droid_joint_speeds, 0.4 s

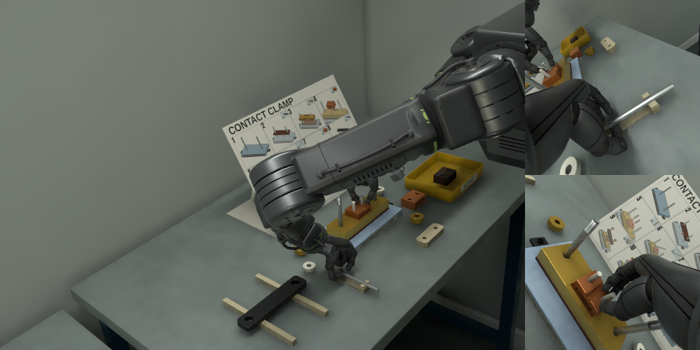R joints 67 27 -112 107 12 -65 90, 458 -23 78, 11 -3 -99, 94 33 9, 13, tips 12 27 105, 21 53 107, 6 54 106, -9 34 52, -18 33 47. L joints 67 49 -116 91 125 -34 -78, 371 175 16, -17 0 -98, 1 100 0, 10, tips 14 -23 91, 14 -55 92, 5 -36 62, -8 -34 56, -18 -33 50. Torso joints 873. Base. Camera -260 971 832, 64 -60 -48, -72 -68 -11

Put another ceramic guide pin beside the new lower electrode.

[0.05, 0.02, 0.02, 0.09, 0.05, -0.06, -0.02, 0.29, 0.000, -0.015, -0.002, -0.001, 0.011, -0.001, 0.000, 0.015, -0.001, 0.000, 0.000, 0.003, -0.001, 0.000, 0.002, -0.01, 0.00, 0.01, 0.00, 0.00, 0.00, -0.01, 0.96, 0.000, -0.009, 0.000, 0.002, 0.018, 0.001, 0.000, 0.000, 0.000, 0.000, 0.000, 0.000, 0.000, 0.000, 0.000, 0.000, 0.000, 0.000, 0.000]
